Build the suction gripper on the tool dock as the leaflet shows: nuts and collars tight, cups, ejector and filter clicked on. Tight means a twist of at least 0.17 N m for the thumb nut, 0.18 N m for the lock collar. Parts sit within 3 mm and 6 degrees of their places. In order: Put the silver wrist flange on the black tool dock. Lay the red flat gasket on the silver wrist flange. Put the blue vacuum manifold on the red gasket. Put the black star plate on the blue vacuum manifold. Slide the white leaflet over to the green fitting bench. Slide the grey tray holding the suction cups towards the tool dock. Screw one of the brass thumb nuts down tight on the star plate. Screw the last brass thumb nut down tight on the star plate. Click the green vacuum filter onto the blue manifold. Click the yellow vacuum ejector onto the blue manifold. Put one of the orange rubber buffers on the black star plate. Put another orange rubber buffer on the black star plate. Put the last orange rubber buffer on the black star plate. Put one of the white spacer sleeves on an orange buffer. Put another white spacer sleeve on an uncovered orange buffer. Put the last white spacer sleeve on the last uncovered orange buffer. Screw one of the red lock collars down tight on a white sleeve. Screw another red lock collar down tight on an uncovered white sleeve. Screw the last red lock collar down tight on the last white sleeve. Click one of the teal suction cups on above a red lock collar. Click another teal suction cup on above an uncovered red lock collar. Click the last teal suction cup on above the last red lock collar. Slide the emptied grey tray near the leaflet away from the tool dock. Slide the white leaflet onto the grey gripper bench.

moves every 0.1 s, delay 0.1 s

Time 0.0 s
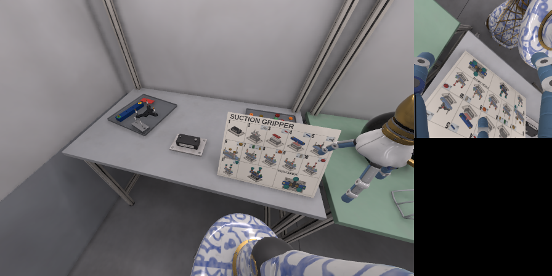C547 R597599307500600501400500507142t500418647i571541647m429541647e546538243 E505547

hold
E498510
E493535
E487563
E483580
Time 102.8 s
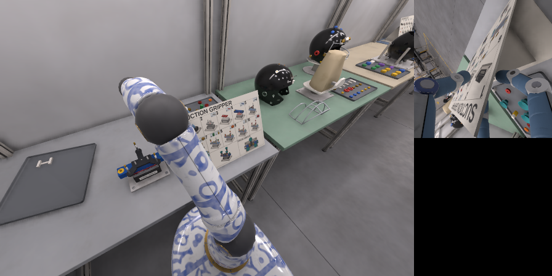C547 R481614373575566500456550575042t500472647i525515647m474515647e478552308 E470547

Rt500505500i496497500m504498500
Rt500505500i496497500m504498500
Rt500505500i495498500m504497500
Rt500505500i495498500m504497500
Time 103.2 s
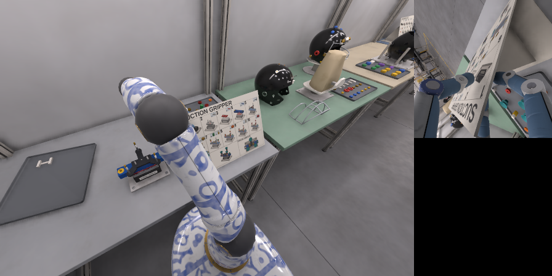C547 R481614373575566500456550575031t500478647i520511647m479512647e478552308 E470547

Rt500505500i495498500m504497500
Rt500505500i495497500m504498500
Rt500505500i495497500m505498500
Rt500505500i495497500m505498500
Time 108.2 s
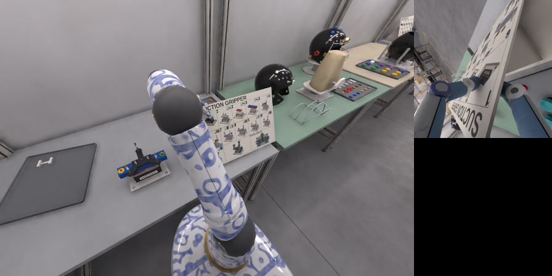C547 R503613386575566500456550575000t500488645i505502646m494502645e485551314 E470547

R512502508
R512501508
R513502508
R514503508
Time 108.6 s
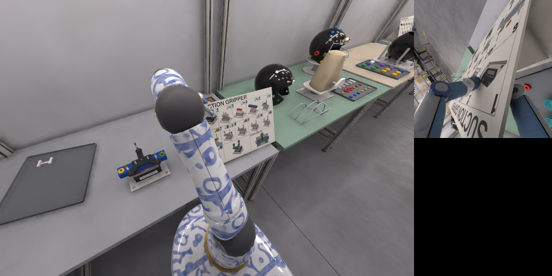C547 R507613388575566500456550575000t500488645i505501646m494502645e486551315 E470547

R514504508
R514505508
Rm517492488
Rt500516492
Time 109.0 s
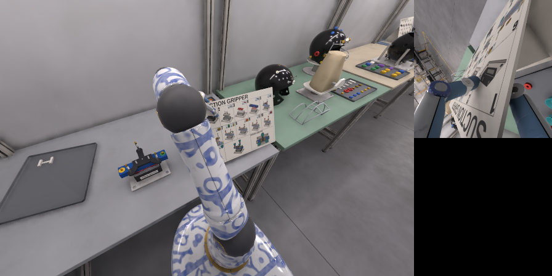C547 R509612389575566501456549575000t500487646i505500646m495500644e488551316 E470547

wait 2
R509505505
R505503503500500500500
R501501501
R498500499
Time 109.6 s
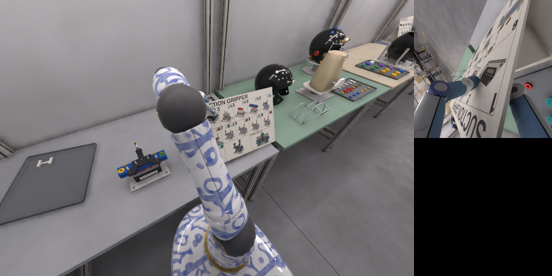C547 R508612388575566501455549575000t500487646i505500646m495500644e487551315 E470547

R494503496501500499500
R491506494501500498500
R488506493501499497500
R488505493502499497500
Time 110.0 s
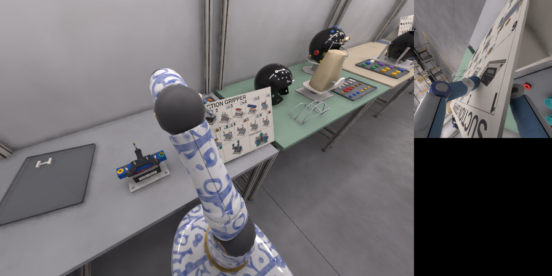C547 R505613386576565501456549575000t500488646i505501646m495501645e486551313 E470547

R488504493
R490504494501500498500
R493503497
hold
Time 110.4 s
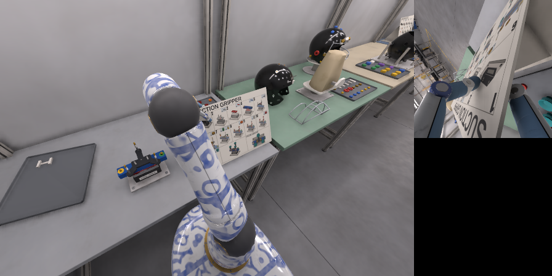C547 R500615384578562504457549576000t500488646i505501646m495502645e483551312 E470547

hold
hold
R499500499500500499500t500521487i473486477m524487480
R498499499501500498500t500522486i472485475m526486478
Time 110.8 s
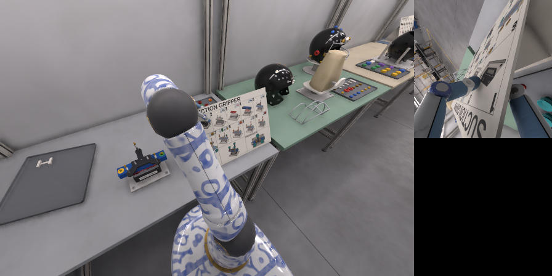C547 R500616383578562504458549576000t500488646i505501646m495502645e483551312 E470547

R497498498501500498500i471485475
R496498498501500498500
R496498498501500497500
R496498498502500497500
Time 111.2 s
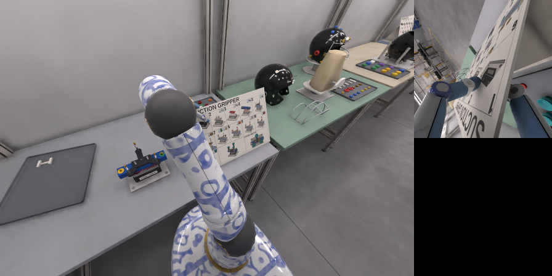C547 R498615383580560504459549577000t500489645i505502646m495502645e482551311 E470547

R496498498502500497500
R497498497501500497500
R498499498
R498500499500500498500
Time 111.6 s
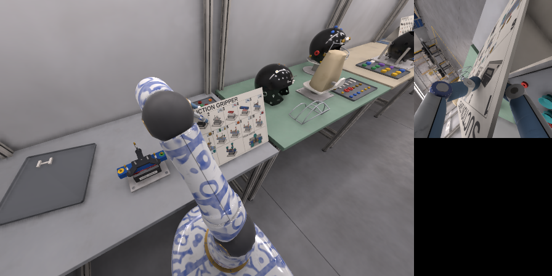C547 R497615382582558505460549578000t500489645i505501646m495502645e481552311 E470547

hold
hold
hold
R501501500
R501503500500500500500t500517490i477488482m520489484
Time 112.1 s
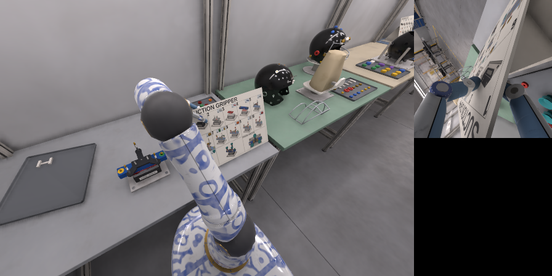C547 R496615382582557505461549578000t500489645i505501646m495502645e480552311 E470547

Rt500506497i492496495m507496495
Rt500499500i501500500m500501500
Rt500499500i501501500m499501500
Rt500499500i501501500m499501500
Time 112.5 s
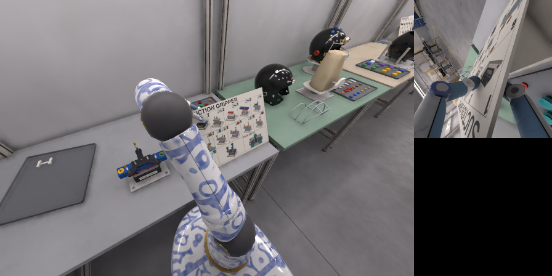C547 R497616382582557505461549578001t500487646i506502647m494503645e480552311 E470547

Rt500498499i501500499m499500499
Rt500494500i505503500m494503500
Rt500488500i513508500m488507501
Rt500484501i517511500m483510501
Rt500482501i519511500m482511501
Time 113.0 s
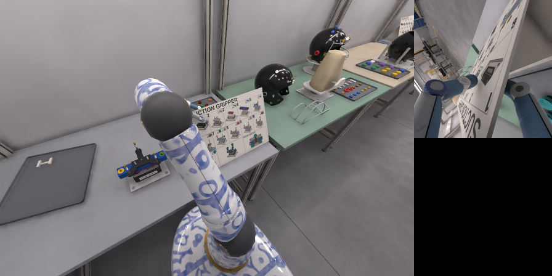C547 R497616382582557505461549578014t500480646i512506647m489506645e480552311 E470547

Ri514508500m486508500
Rt500495500i508505500m491505500
hold
hold
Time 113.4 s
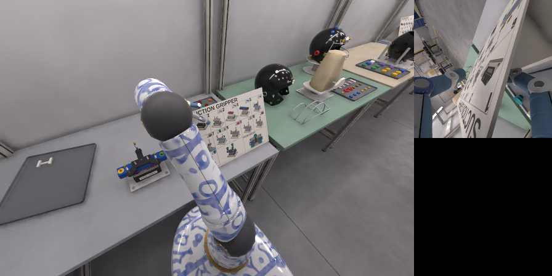C547 R497616382582557505461549578054t500463647i530517647m470517646e480552311 E470547

Rt500501500
hold
hold
R500500500
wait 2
R491496497499499502500
R483491496498499504500
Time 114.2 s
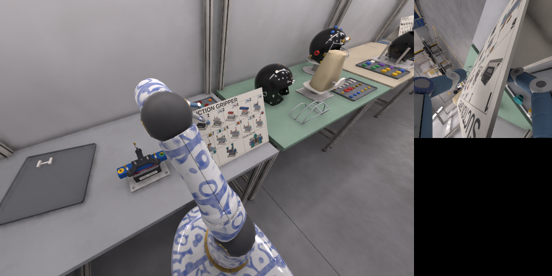C547 R496615382582557505461549577055t500465647i531518647m469518646e480552311 E470547

R481484499496499507500
R487479506494501509500
R505480515495503509500
R522486522496504507500
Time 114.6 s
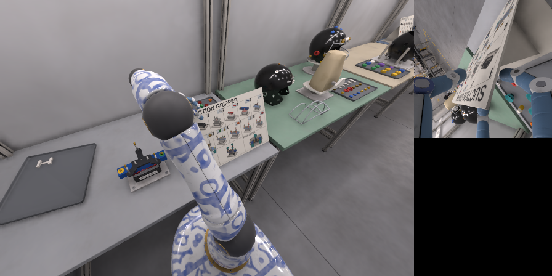C547 R489608383575566501455550574055t500465647i531518647m469518646e481552312 E470547

R531491524497503505500
R533496522498502503500
R533498521499501501500
R535499521
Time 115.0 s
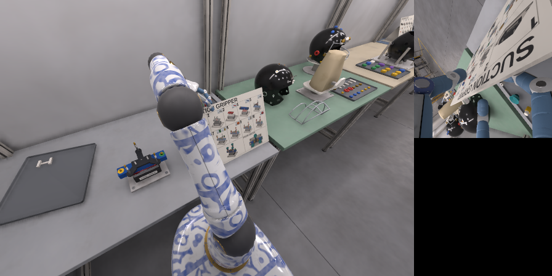C547 R502605392570571495455550574055t500465647i531518647m469518646e485554319 E470547

R534500521500500500500
R534499519500500501500
R534499519500500501500
R534500519
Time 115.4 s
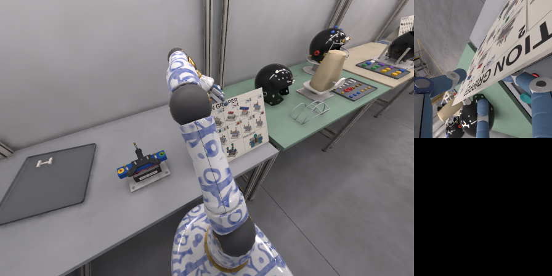C547 R517605401569572494455550574055t500465647i531518647m469518646e490556325 E470547

R534501520500500500500
R534500521
R535500520
R535500519
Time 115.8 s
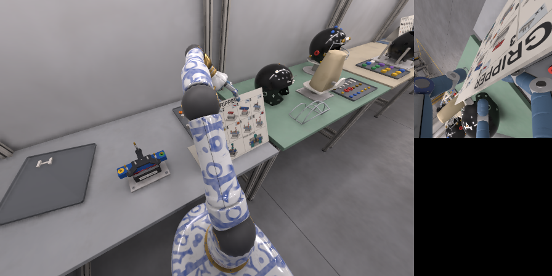C547 R532605410569572493455550574055t500465647i531518647m469518646e495561333 E470547

R534500519501500500500
R534502519
R534509516
R533514512
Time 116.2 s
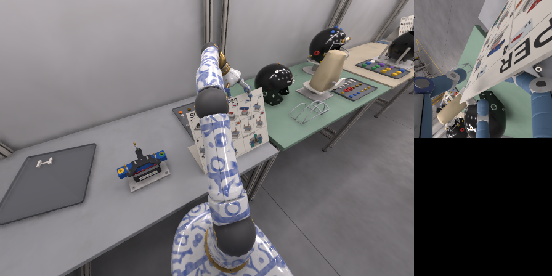C547 R548606418568573493455550574055t500465647i531518647m469518646e502567341 E470547

R525512507
R516507504
R507503501
hold
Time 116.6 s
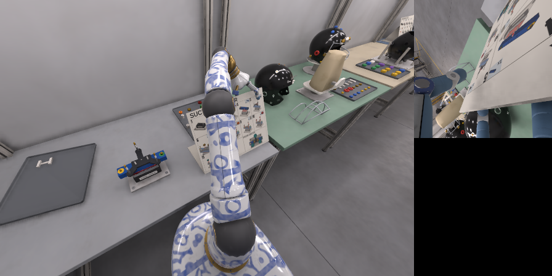C547 R557611421569573493455550574055t500465647i531518647m469518646e508571345 E470547

R500500500
hold
Rt500503500i498499500m502499500
Rt500505500i496498500m504498500
Rt500505500
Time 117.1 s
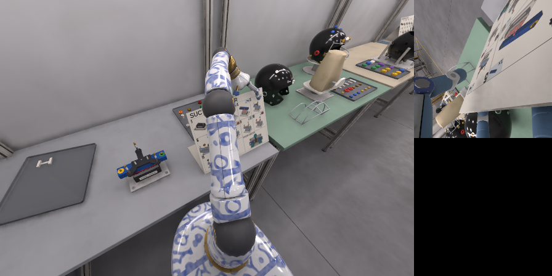C547 R557611421569572494455549574054t500465647i530518647m469518646e508571345 E470547

Rt500505500i496498500m504498500
Rt500505500i496497500m503498500
Rt500505500i496497500m503498500
Rt500505500i496498500m503498500
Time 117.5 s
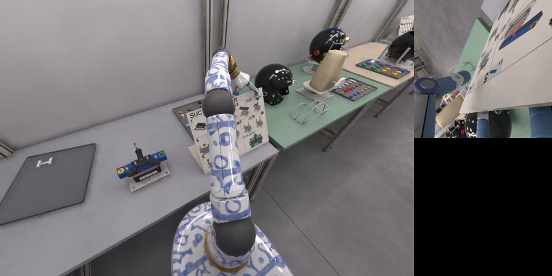C547 R557611421569572494455549574041t500473647i525514647m474515646e508571345 E470547

Rt500505500i496498500m503498500
Rt500505500i496498500m503498500
Rt500505500i496498500m503498500
Rt500505500i496498500m503498500
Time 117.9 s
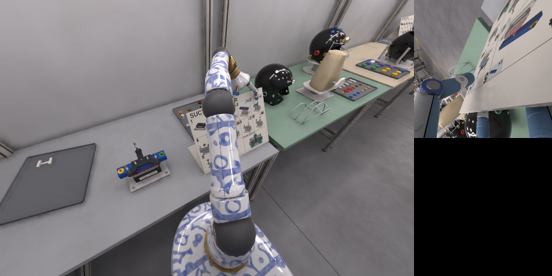C547 R557611421569572494455549574032t500478647i521512647m477513646e508571345 E470547

Rt500505500i496498500m503498500
Rt500505500i496497500m503498500
Rt500505500i496497500m504498500
Rt500505500i496497500
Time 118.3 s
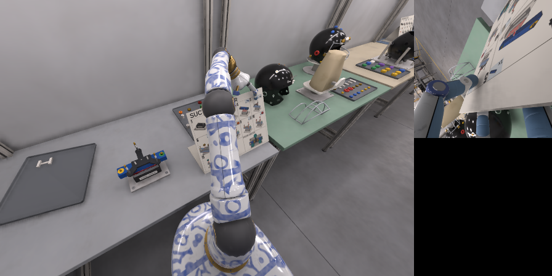C547 R557611421569572494455549574022t500484647i517510647m480511646e508571345 E470547

Rt500500499i495498500m504498501
Ri495498500
Rt500498499i495498500m504498500
Ri495497500m505497500
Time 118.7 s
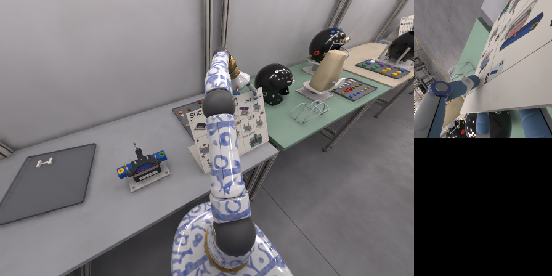C547 R557611421569572494455549574014t500485646i511507647m485509647e508571345 E470547

Ri495497500m505497500
Ri495497500m505497500
Rt500499500i496497499m505497499
Rm505497499
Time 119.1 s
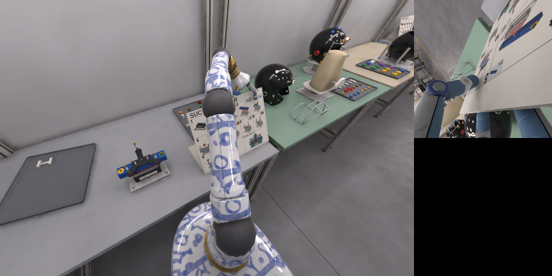C547 R557611421569572494455549574008t500484646i506504647m489506647e508571345 E470547

Rm505497500
Ri498499500m505498500
Rt500503499i495498497m505498497
Rt500510495i485492490m514493490
Rt500504501i498500499m504499499
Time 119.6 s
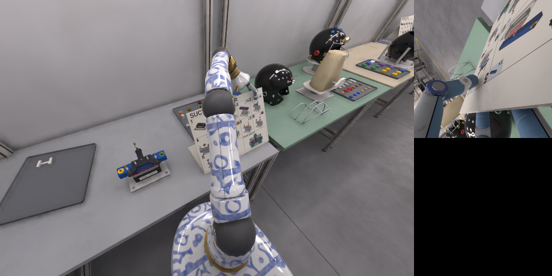C547 R557611421569572494455549574004t500484646i506502647m493503648e508571345 E470547

Rt500502500i493498497m507497497
Rt500510495i482491488m518491488
R500500500t500519487i472485476m528485476
Rt500521486i470484473m530484473
Rm530484474
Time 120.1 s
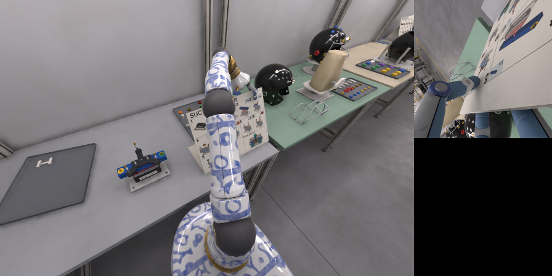C547 R557611421569572494455549574000t500488645i504501646m494501646e508571345 E470547

Rt500520488
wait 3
R500498500
R501496499
R501495499
R501494499
